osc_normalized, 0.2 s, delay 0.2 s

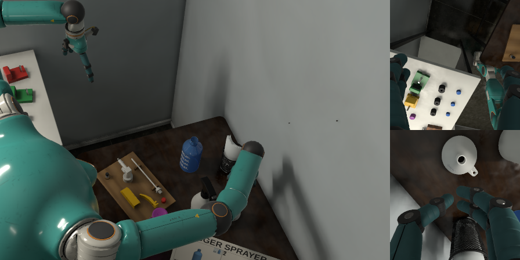R 629 -203 778, 0 0 -100, -74 67 0, 3, tips 0 -11 145, 12 10 146, -12 10 146. L 379 411 992, 0 0 -100, 0 -100 0, 126, tips 0 75 145, 12 -74 147, -12 -74 147. Base. Camera -138 -643 2300, 42 39 -82, 78 -62 11

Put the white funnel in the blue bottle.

[-0.101, -0.083, 0.000, -0.001, -0.004, 0.011, 0.60, 0.000, -0.025, 0.000, 0.000, 0.029, 0.000, 0.000, 0.029, 0.000, 0.000, 0.000, 0.000, 0.000, 0.000, 0.000, -1.00, 0.000, 0.000, 0.000, 0.000, 0.000, 0.000, 0.000, 0.000, 0.000, 0.000, 0.000, 0.000]
